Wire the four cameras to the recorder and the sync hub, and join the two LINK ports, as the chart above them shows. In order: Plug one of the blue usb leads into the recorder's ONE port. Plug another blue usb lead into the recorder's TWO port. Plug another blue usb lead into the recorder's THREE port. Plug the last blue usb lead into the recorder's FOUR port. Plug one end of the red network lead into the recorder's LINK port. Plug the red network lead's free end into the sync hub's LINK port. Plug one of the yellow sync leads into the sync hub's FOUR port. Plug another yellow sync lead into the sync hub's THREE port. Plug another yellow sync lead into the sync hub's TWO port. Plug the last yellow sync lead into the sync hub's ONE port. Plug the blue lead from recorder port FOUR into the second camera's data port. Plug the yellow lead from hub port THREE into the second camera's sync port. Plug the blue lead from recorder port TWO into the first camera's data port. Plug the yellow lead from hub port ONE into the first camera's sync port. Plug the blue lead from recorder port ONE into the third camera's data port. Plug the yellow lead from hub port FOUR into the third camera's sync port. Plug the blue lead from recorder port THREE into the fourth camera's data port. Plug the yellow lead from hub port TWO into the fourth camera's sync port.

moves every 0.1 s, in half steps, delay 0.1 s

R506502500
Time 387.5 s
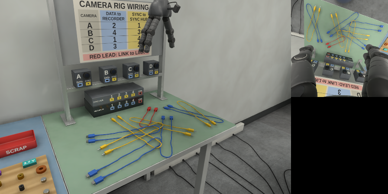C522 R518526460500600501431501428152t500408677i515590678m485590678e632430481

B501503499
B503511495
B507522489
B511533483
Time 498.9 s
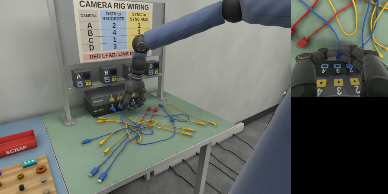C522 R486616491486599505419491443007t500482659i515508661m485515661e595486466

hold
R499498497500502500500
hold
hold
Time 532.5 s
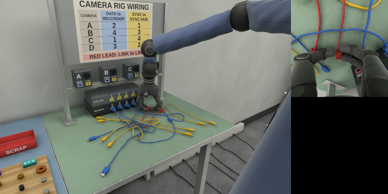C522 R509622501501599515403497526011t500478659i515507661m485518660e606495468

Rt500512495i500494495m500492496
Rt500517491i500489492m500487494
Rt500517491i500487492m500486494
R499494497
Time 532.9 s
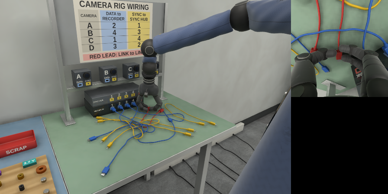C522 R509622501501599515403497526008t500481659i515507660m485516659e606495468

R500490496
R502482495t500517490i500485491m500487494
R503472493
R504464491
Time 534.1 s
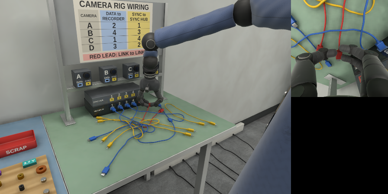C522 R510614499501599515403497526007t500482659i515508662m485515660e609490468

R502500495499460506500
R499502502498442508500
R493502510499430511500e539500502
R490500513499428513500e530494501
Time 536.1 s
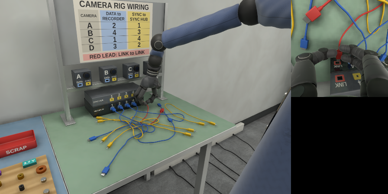C522 R504615508480598501419484443007t500482659i515508662m485515660e614489468

R495500506
R496502505
R494500504
R494496504
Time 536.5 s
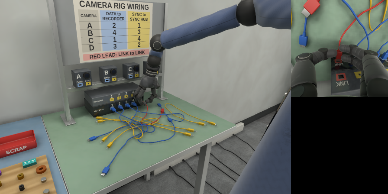C522 R503616510480598501419484443007t500482659i515508662m485515660e613489468

R493496506
R496498505
hold
hold
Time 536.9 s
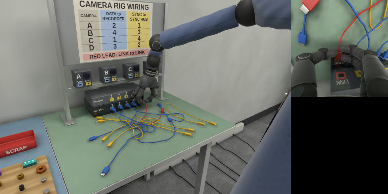C522 R502616511480598502419484443007t500482659i515508662m485515660e612489468

R498496499
hold
hold
R497498503
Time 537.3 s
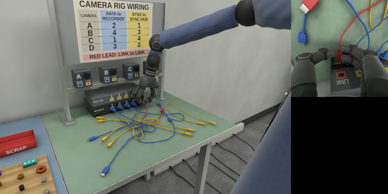C522 R502616511480598502419484443007t500482659i515508662m485515660e612489468

R493498506
R492496507
R491496509
R491498509
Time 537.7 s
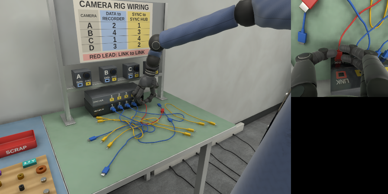C522 R501616512480598502419484443007t500482659i515508662m485515660e610490468

R491496509e483500499
hold
hold
hold
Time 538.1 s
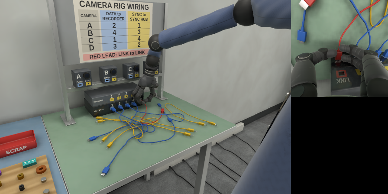C522 R501616512480598502419484443007t500482659i515508662m485515660e609489468

R497496501
R500496496
R501496494
hold
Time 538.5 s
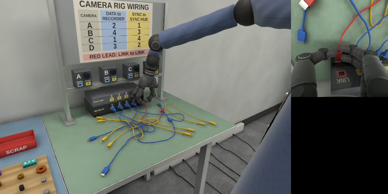C522 R501616512480598502419484443007t500482659i515508662m485515660e610489468

hold
Rt500516491i500487491m500487494
Rt500507495i500499496m500496497
R500498496t500496499i500511498m500505499
Rt500492501i500515499m500509500
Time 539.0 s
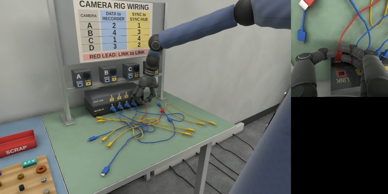C522 R501616512480598502419484443008t500482659i515509661m485515660e610489468

Rt500491501i500515499m500510500
Rt500494500i500509500m500506501
Rt500499499m500502500
Ri500501500
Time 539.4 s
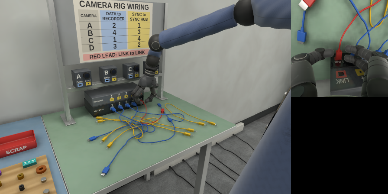C522 R501616512480598502419484443028t500474659i515524660m485525660e610489468

hold
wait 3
R509482484500502500500
R519468469501508498500
R533458458503522497500
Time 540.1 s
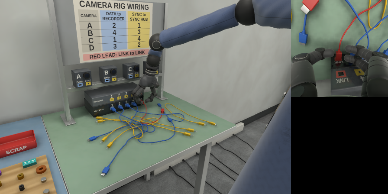C522 R503613509480598502418485445027t500474659i515524660m485525660e614487468

R542456451504536495500e544480500
R556458449504550491500e540474499
R566464451503558488500
R573476470503556488500
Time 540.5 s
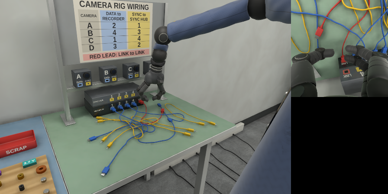C522 R515605499488598512403491476027t500474659i515524660m485525660e625482468

R574492488501550489500
R561516501500536491500
R540530509501522494500
R519524507
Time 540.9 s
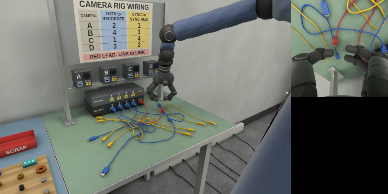C522 R527606498496599515400496502027t500474659i515524660m485525660e630482468

hold
R499496497
R501496498500500500500
R501496498
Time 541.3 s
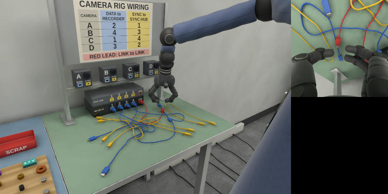C522 R529608499497599515400496505027t500474659i515524660m485525660e630484468

hold
hold
hold
R499510484499508488500e455500502
R498526471497516479500
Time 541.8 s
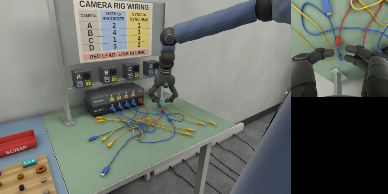C522 R529608499497599515400496505027t500474659i515524660m485525660e630484468

R495538472498514479500
R498544479499510484500
R501540487500506491500
R501528494
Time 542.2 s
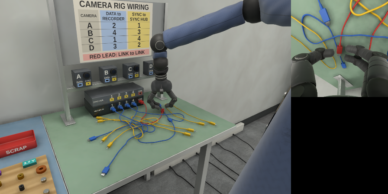C522 R529618494512598513402511515027t500474659i515524660m485525660e615488468

R500514496
R499504497500500500500
hold
R499496497
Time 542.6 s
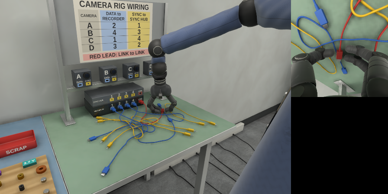C522 R529621494513598513402511515027t500474659i515524660m485525660e614490468

hold
hold
hold
hold
R497496497508500493500t500505500i500495500m500495500
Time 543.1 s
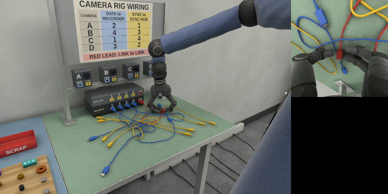C522 R529621494513598513402511515027t500474659i515524660m485525660e614490468

R496496498516500485500e445490495
R495496497514500489500i500495500m500495500
Rt500503500i500495500m500495500
Ri500495500m500495500
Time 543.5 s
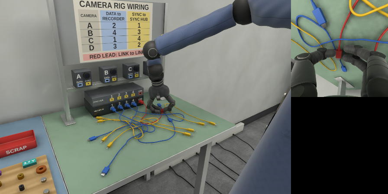C522 R529620494519596520403516516017t500480659i515519660m485519660e607488467

Rt500503500i500495500m500495500
Rt500503500i500495500m500495500
Rt500504500i500495500m500495500
Rt500499500i500495500m500500499
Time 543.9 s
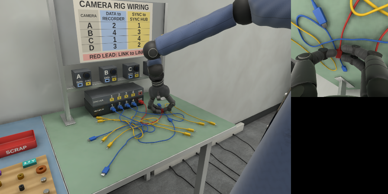C522 R529620494519596520403516516009t500482659i515513660m485515661e607488467

Ri500495500m500500499
Rt500501499i500501500m500498499
Rt500505498i500499499m500496499
hold
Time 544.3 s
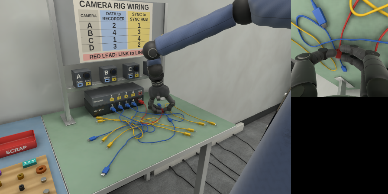C522 R529621494519596520403516516008t500482659i515510660m485515661e607488467

Rm500495498
Rt500505498i500498499m500494497
Rm500493497
R500494496t500506497i500498499e494496499
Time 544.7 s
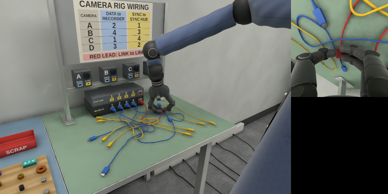C522 R529620494519596520403516516007t500482659i515508659m485515661e607488467

R499490497e492488498
R498480499t500507497i500498499m500491496e488476497
R498472499e493472497
R497464501t500507496i500498499m500489494e499476497
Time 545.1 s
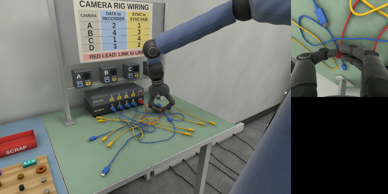C522 R529617495519596520403516516005t500484659i515506658m485516662e605482467

R497464501e501482498
R498476499t500508495i500497499m500488493
hold
Rt500509495m500486492
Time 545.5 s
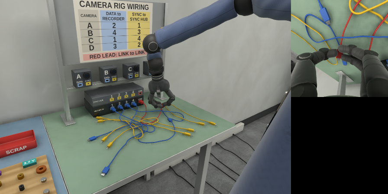C522 R528613495519596520403516516004t500484659i515504657m485516662e606479467

hold
R498496499
R486502502498504508500t500511494i500498499m500485491
R473512505495506515500
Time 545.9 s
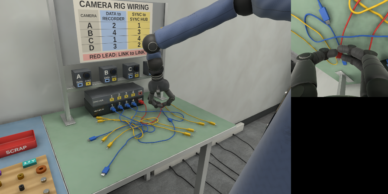C522 R527613496518596520403514517003t500484659i515503657m485516662e606480467

R474524504494508523500i500497499m500484491
R481534502495510531500
R490532502498508523500t500512493m500482490
R496528500499502513500
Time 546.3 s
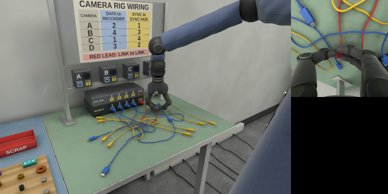C522 R523620497502599516403499523001t500484659i515500656m485516662e616487468

R495514497t500513493i500498499m500481489
hold
Rt500514492i500498499m500480489
hold
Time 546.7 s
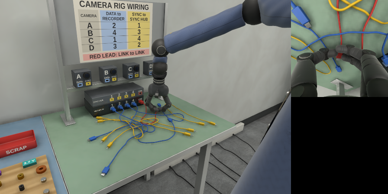C522 R522621497500599515403497523001t500484659i515499655m485516662e617488468

Rt500511494m500484492
Rt500504499i500499500m500494498
Rt500499500i500501500m500501500
Rt500498500i500503500m500502500
Rt500496500i500504500m500504500
Rt500495500i500505500m500505500
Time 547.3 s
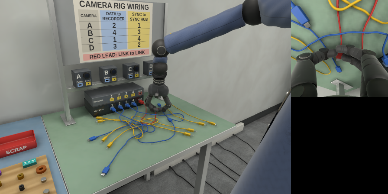C522 R522622497500599515403496523004t500483659i515500655m485518662e617489468

R500500496t500488499i500520503m500511499
Rt500492500i500523505m500508499
Rt500497500i500523505m500503499
Ri500517503m500498499
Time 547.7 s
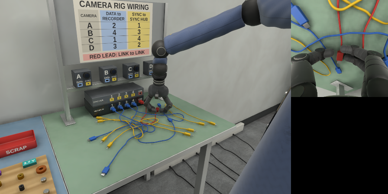C522 R522622497500599515403496523028t500473659i515519658m485527661e617489468

Ri500504502
Ri500498501
Ri500495500
hold
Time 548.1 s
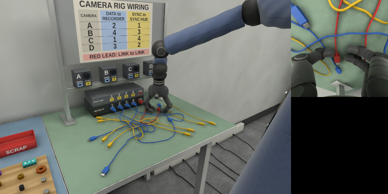C522 R522622497500599515403496523029t500474659i515526660m485525660e617489468

hold
hold
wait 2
R504496502500494500500t500504500i500495500m500495500
R506496505500488500500
